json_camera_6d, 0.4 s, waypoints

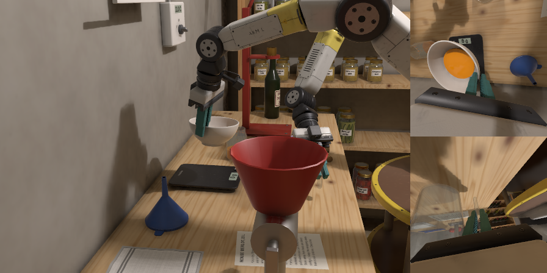R 326 104 1147, 10 83 -56, 99 -5 10, 10. L -9 -18 1163, -12 81 57, -51 44 -74, 10. Camera 548, -3 -95 -31
{"right": {"position": [0.326, 0.104, 1.147], "rotation": [-0.056, 0.562, 0.825, 0.993, -0.052, 0.103], "gripper": 0.010}, "left": {"position": [-0.009, -0.018, 1.163], "rotation": [0.853, 0.380, -0.357, -0.507, 0.440, -0.742], "gripper": 0.010}}

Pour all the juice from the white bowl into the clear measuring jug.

{"right": {"position": [0.327, 0.105, 1.146], "rotation": [-0.045, 0.560, 0.827, 0.993, -0.066, 0.098], "gripper": 0.000}, "left": {"position": [0.054, -0.028, 1.085], "rotation": [0.722, 0.448, -0.527, -0.676, 0.294, -0.676], "gripper": 0.000}}
